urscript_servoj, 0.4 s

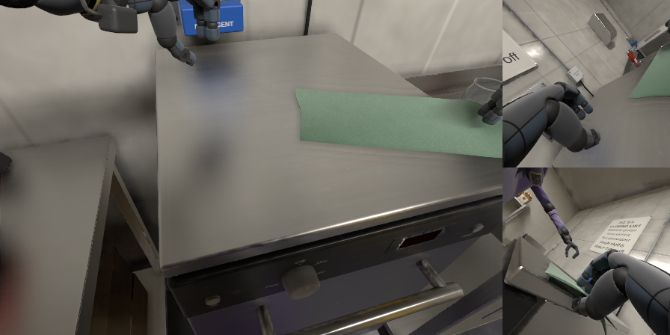R joints 17 47 -7 49 140 -86 -106, 434 -436 1140, 39 69 -61, 30 53 79, 16, tips 17 17 105, 26 49 106, 7 49 106. L joints 86 14 -109 71 39 -8 57, 599 -50 1221, 30 -36 -88, -57 68 -47, 29, tips 17 -18 105, 26 -62 107, 7 -62 107. Torso joints 614. Head -15 44. Camera 215 -23 1352, 69 -19 -70, -26 -97 0
servoj([0.2968, 0.8194, -0.1240, 0.8605, 2.4455, -1.5024, -1.8510]) # right
rq_move(205) # right
set_thumb([0.017, 0.017, 0.105]) # right
set_index([0.026, 0.049, 0.106]) # right
set_middle([0.007, 0.049, 0.106]) # right
servoj([1.4987, 0.2425, -1.9094, 1.2336, 0.6787, -0.1333, 0.9867]) # left
rq_move(166) # left
set_thumb([0.017, -0.018, 0.105]) # left
set_index([0.026, -0.062, 0.107]) # left
set_middle([0.007, -0.062, 0.107]) # left
set_torso([0.614])
set_head([-0.2613, 0.7666])

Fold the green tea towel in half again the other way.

servoj([0.2974, 0.8207, -0.1230, 0.8562, 2.4457, -1.5069, -1.8523]) # right
rq_move(227) # right
set_index([0.026, 0.041, 0.106]) # right
set_middle([0.007, 0.041, 0.106]) # right
set_index([0.026, -0.063, 0.107]) # left
set_middle([0.007, -0.063, 0.107]) # left
set_head([-0.2628, 0.7649])
